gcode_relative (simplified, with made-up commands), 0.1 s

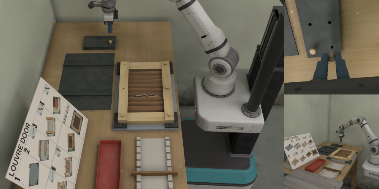R 613 -270 69, 0 0 -100, 6 -100 0, 13. Base. Camera 374 1135 1175, 3 -66 -75, -100 -5 0

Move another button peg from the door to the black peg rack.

G91 G1 X-0.5 Y-0.8 Z-3.3 A0.0 B0.0 C0.0 S0.4
